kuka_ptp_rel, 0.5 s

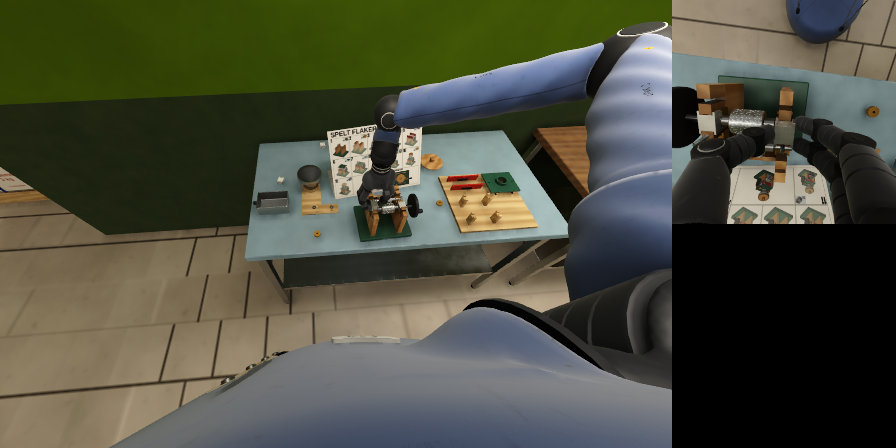R joints 90 47 -114 112 -69 -10 67, 656 -277 162, 0 -2 -100, 6 100 -2, 21, tips 0 -22 177, 15 22 178, -15 21 178. Torso joints 935. Base. Camera 126 -22 903, 53 -11 -84, -20 -98 0

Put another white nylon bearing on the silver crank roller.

PTP_REL {A1 -0.29, A2 -0.08, A3 -0.04, A4 -0.19, A5 0.19, A6 -0.21, A7 -0.12}
GRIP(6.3)
